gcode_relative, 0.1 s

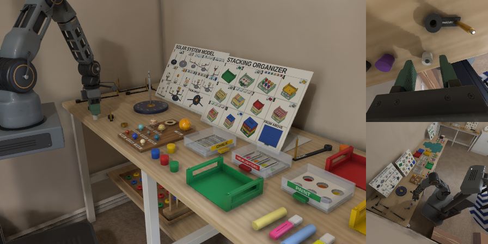R 341 231 804, 0 0 -100, 0 -100 0, 46. Base. Camera 134 -1199 1285, 38 85 -37, 91 -42 -2

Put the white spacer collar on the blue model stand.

G91 G1 X0.1 Y0.2 Z-5.9
